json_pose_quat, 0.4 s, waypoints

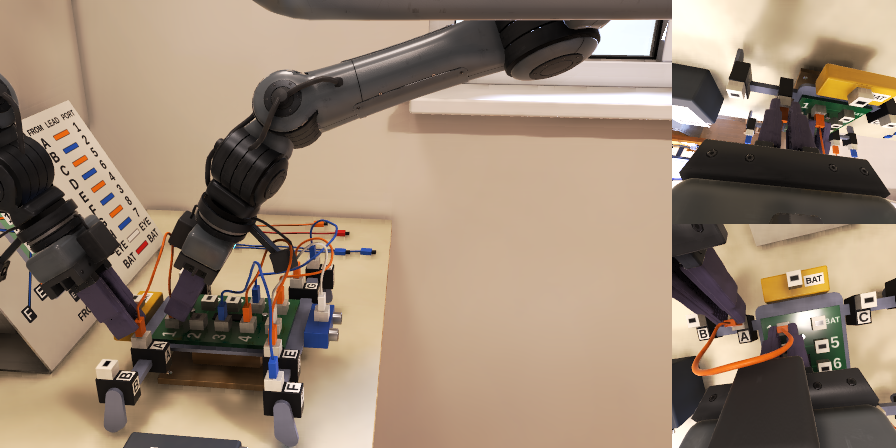R 313 269 97, 6 47 -88, 99 -13 0, 13. L 260 322 105, -6 -51 -86, 99 -13 0, 13. Base. Camera -409 92 504, 92 -2 -38, -2 -100 0
{"right": {"position": [0.313, 0.269, 0.097], "rotation": [0.159, -0.730, -0.639, -0.183], "gripper": 0.013}, "left": {"position": [0.260, 0.322, 0.105], "rotation": [0.179, 0.724, 0.635, -0.201], "gripper": 0.013}, "base": [0.000, 0.000, 0.000]}

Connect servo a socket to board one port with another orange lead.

{"right": {"position": [0.313, 0.269, 0.096], "rotation": [0.161, -0.730, -0.638, -0.184], "gripper": 0.026}, "left": {"position": [0.260, 0.321, 0.104], "rotation": [0.181, 0.724, 0.634, -0.204], "gripper": 0.026}}
